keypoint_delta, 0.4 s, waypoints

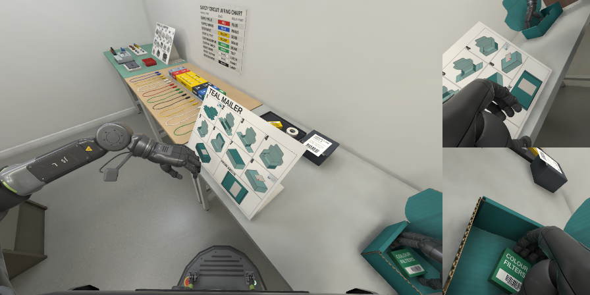R 517 514 37, 0 100 0, -20 0 98, 66, tips 15 6 125, 21 87 125, 4 87 126, -12 87 122, -28 90 109. L -111 416 253, 26 96 0, -96 26 1, 38, tips 15 -20 124, 21 -73 125, 4 -73 125, -12 -73 121, -28 -75 109. Base. Camera 1383, 0 74 67, 100 0 0

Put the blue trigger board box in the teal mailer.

R497428502500500495498500504t499500500i500501500m500500500r500500500l500500500 L500500500500500500500500500t500500500r500501500l500501500
